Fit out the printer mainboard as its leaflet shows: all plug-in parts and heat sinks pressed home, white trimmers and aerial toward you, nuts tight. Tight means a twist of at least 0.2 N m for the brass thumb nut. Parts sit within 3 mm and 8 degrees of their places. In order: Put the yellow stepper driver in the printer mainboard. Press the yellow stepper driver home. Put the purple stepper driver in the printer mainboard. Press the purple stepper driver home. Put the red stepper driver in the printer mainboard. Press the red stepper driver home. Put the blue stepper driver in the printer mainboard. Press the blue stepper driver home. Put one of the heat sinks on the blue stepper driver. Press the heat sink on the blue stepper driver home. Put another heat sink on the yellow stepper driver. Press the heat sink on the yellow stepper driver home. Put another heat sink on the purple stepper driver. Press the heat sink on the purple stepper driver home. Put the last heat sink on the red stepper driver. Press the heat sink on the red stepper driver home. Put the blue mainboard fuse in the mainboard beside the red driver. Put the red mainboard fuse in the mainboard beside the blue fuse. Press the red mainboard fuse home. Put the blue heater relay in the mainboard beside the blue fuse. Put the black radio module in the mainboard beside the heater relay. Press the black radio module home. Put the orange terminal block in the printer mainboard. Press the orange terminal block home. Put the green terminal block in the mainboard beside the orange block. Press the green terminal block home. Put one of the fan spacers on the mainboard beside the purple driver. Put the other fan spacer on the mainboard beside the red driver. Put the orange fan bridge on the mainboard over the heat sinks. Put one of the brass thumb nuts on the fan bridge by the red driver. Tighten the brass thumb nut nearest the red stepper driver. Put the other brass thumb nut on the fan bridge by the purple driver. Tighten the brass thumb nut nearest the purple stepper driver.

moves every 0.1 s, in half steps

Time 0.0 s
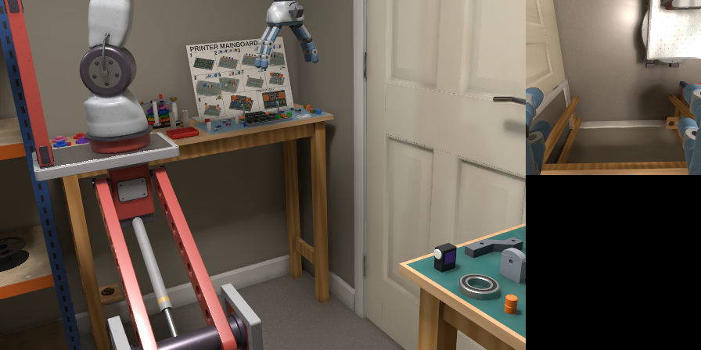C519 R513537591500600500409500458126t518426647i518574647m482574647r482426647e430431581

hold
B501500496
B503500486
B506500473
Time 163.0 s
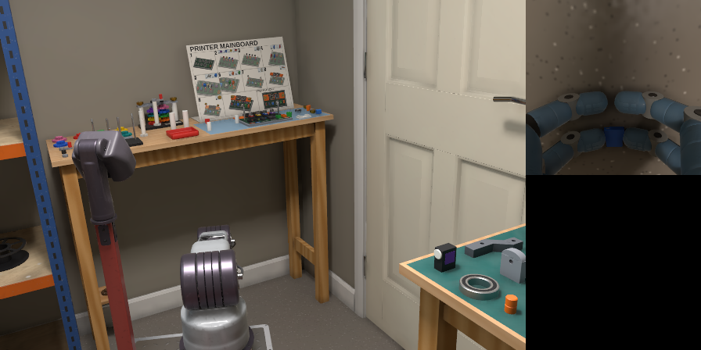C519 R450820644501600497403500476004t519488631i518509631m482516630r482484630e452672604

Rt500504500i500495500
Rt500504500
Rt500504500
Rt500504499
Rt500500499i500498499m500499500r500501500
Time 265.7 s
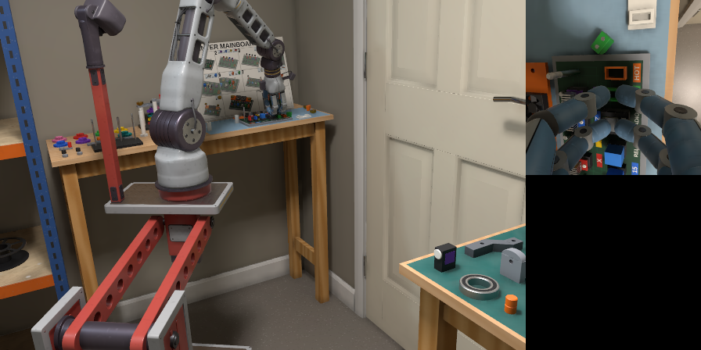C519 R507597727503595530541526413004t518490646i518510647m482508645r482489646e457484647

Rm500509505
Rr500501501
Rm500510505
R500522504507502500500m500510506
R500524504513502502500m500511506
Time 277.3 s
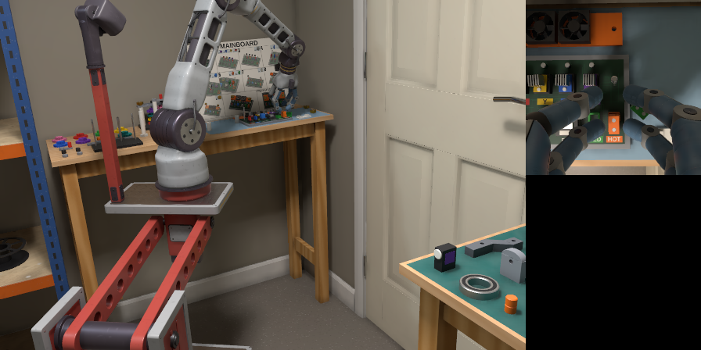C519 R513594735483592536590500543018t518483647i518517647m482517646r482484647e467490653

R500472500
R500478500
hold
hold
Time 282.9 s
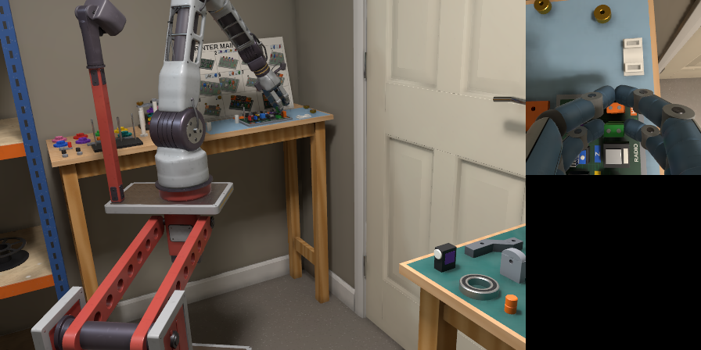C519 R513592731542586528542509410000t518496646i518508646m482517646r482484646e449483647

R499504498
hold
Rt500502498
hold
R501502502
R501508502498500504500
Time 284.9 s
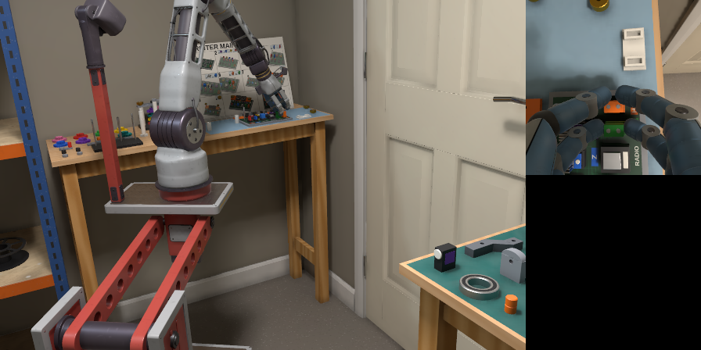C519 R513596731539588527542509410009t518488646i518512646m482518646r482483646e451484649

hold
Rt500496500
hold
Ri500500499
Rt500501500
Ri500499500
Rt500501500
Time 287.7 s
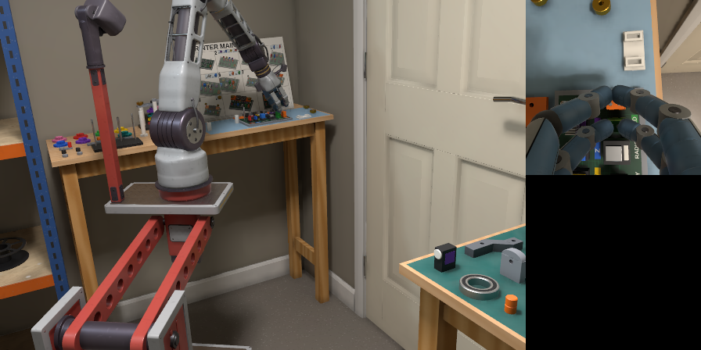C519 R512593731538588527542509410000t518493646i518506646m482511646r482492646e450483647

Rt500494500i500506500m500502500r500495501
Rt500491501i500511501m500505501r500492501
Rt500492501i500510501m500506501r500491501
Rr500491501
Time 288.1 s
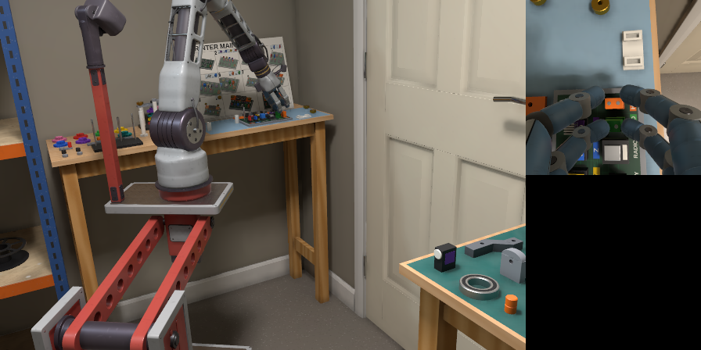C519 R513594731539588527542509410015t518484647i518515647m482516647r482487646e450483647

Rr500492502
Rr500497501
R500498500r500501500
R500484500
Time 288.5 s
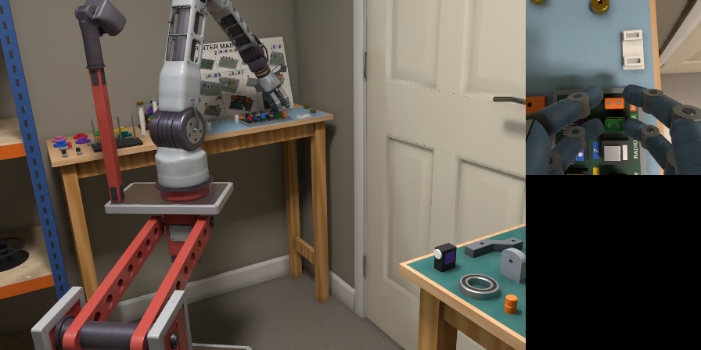C519 R513593731539588527542509410017t518483647i518517647m482517647r482482647e450483647

R500472500
R500478500
hold
hold
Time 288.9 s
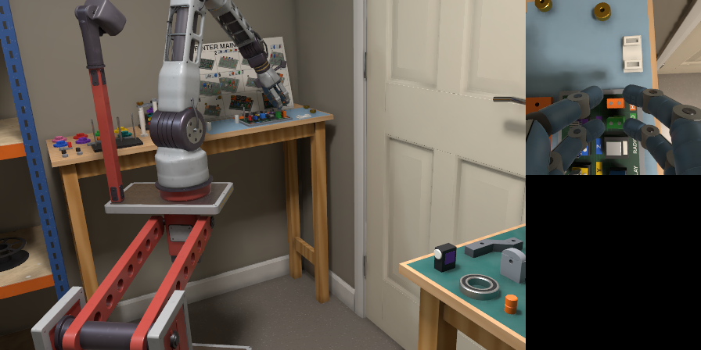C519 R513590731539588527542509410018t518483647i518517647m482517647r482483647e449482645

R501510502t500502500i500498500m500498500r500502500
R501518502t500505500i500494500m500494500r500505500
R500516500t500505500r500505500
Rt500505500i500494500m500494500r500505500
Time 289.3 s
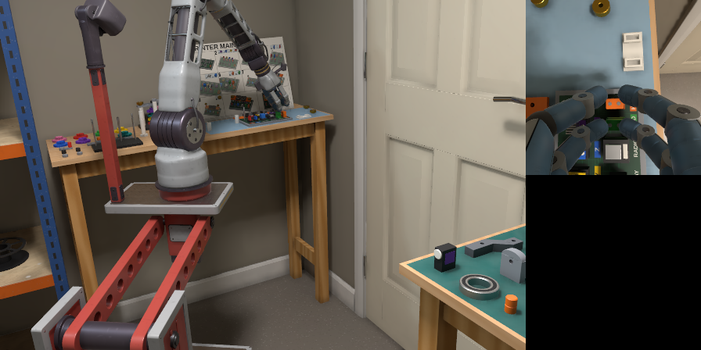C519 R513593731539588527542509410008t518488647i518512647m482512647r482487647e450483647

R500502500t500505500i500494500m500494500r500505500
R500504500t500505500i500494500m500494500r500505500
Rt500505500i500495500m500499499r500505500
R501508502t500504500r500505500
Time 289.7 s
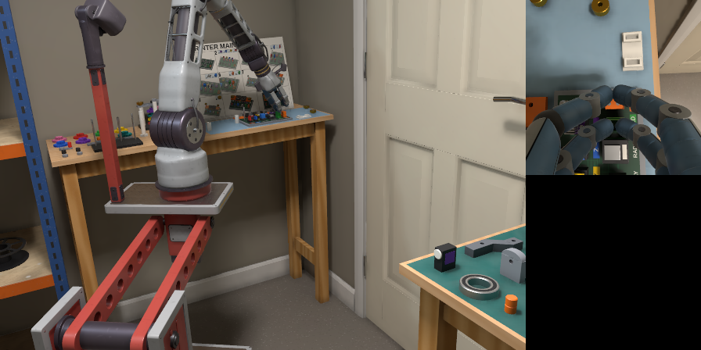C519 R513593731539588527542509410000t518493647i518507648m482510647r482493647e450483647

R505516504t500507496i500489494m500487494r500510495
R508528505t500509494i500484491m500482492r500513493
R507530503t500502498i500494497m500490497r500503498
R504526502i500496498r500502500
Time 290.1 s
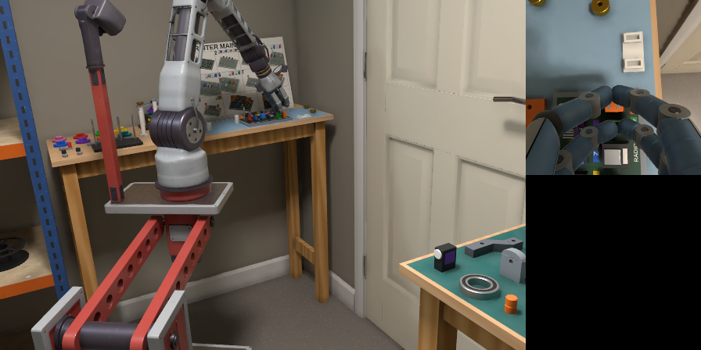C519 R513594731539588527542509410000t518493646i518505646m482512647r482497643e451483648

R498514501t500502499
R494502499t500502499i500496498
R494500499t500499499i500500499m500494498r500496502
Rt500494500i500507500m500501499r500491502
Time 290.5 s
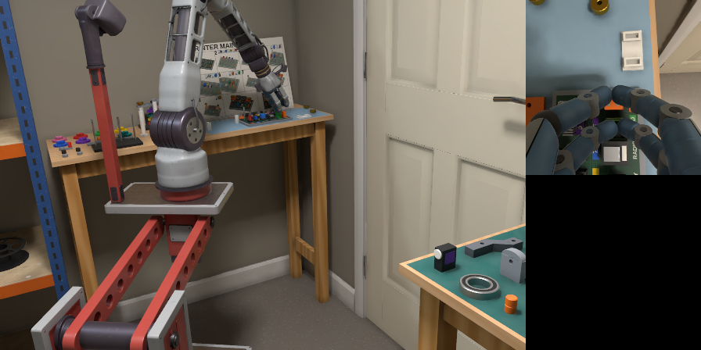C519 R513594731539588526542509410000t518492646i518506646m482511647r482496644e450483647

R498502501t500490500i500511500m500506499r500487502
Ri500510501r500488503
Rt500496501m500506500r500489503
R500498500m500503500r500494501
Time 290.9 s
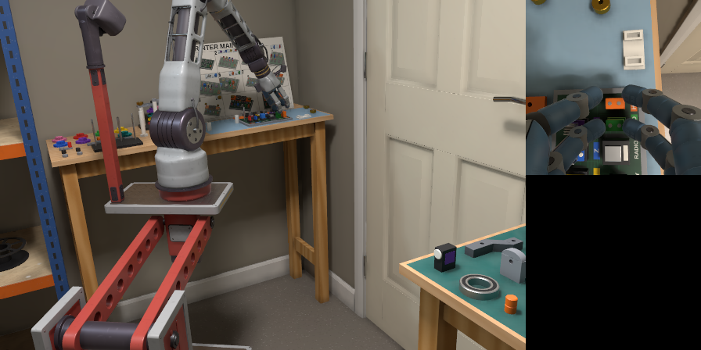C519 R512594731539588527542509410018t518483647i518516647m482517646r482483647e450483647

R500484500i500501500m500501500r500499500
R500472500
R500478500
hold
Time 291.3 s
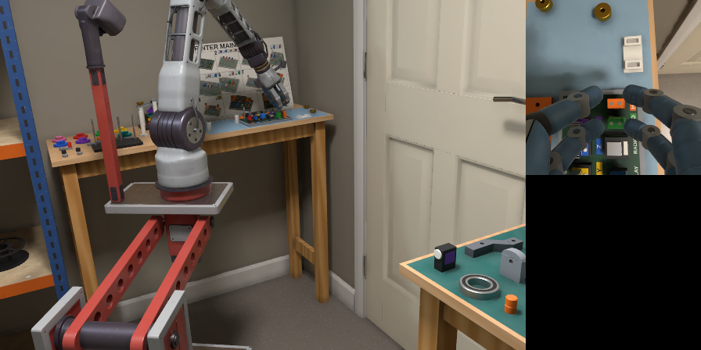C519 R513590731539588527542509410018t518483647i518517647m482518646r482482647e449482645

hold
R496486498t500499500i500501500m500501500r500499500
R487474494499500503500t500497500i500503500m500502500r500497500
R457476484497500507500
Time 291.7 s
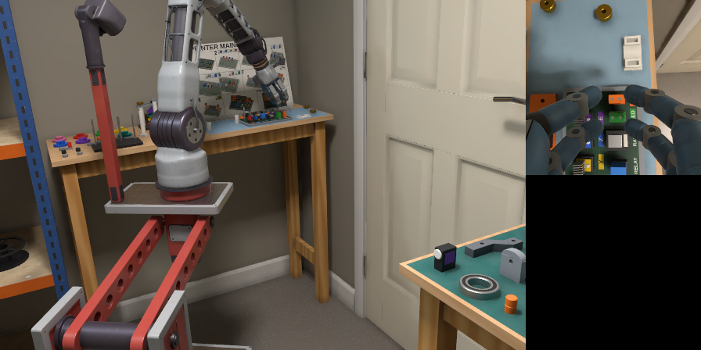C519 R510586730538589526542509410021t518481647i518519647m482519646r482481647e448481643

R426488471495500510500
R409494462493500511500m500501500
R405498460491500512500
R403500461491500512500
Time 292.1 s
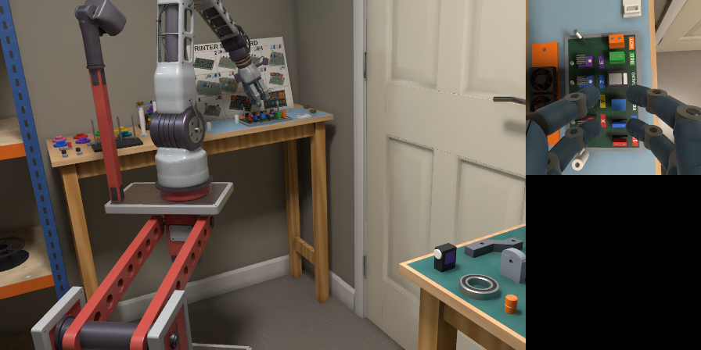C519 R491585722531593522541508409024t518480647i518520647m482520646r482480647e440479634

R400500460491498512500
R400500460490498514500
R400500460490500514500
R400500460490500514500
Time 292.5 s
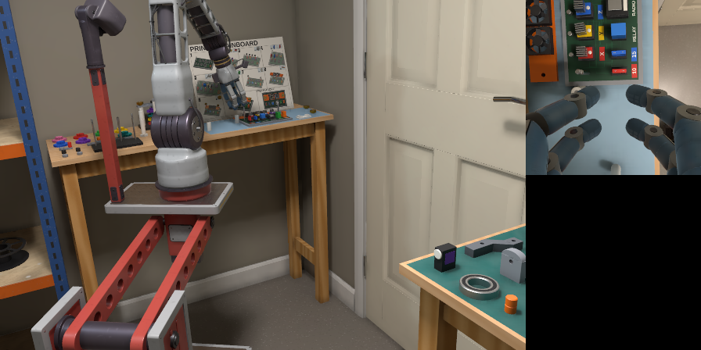C519 R469585713523596515541505409024t518480647i518520647m482520646r482480647e435477625

R403502461488498515500
R410514464487498513500
R420528469487498510500
R448534480493500507500
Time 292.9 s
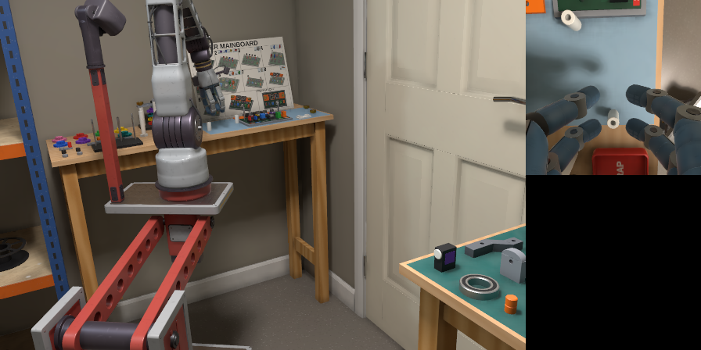C519 R451589705515598508542500409024t518480647i518520647m482520646r482480647e433477620

R478534490496500505500
R493522497
hold
hold
hold
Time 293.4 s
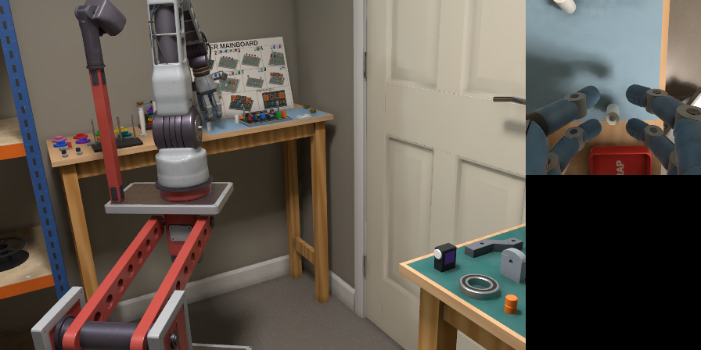C519 R449593704514599507542500409024t518480647i518520647m482520646r482480647e433477623

R501514502
R502526503
R502526503
R501518502t500503500i500498500m500499500r500502500
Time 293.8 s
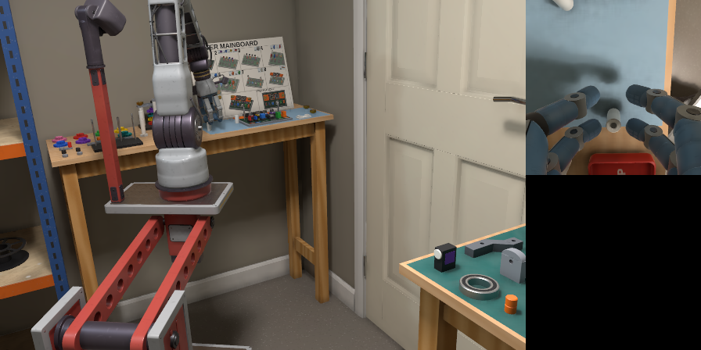C519 R449597705514599506542500409024t518480647i518520647m482520646r482480647e433477626

R500510500t500506500i500495500m500495500r500506500
R500504500t500506500i500495500
Rt500506500i500495500m500495500r500506500
Rt500506500i500495500m500495500r500506500
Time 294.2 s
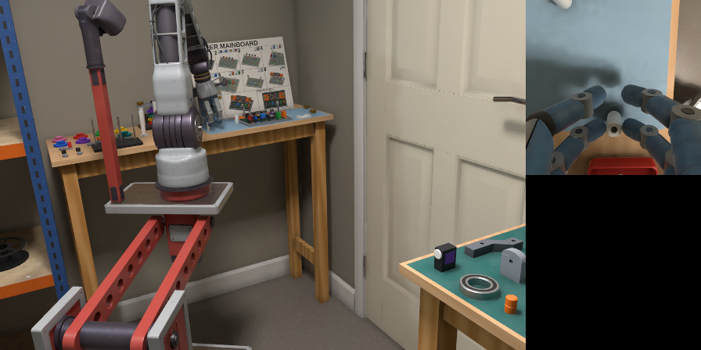C519 R449598705514599507542500409012t518487647i518515647m482515647r482485647e433477627

Rt500506500i500495500m500495500r500506500
Rt500506500i500495500m500500499r500501500
R502498499t500505500i500494500m500500499r500500499
R502486499i500494500
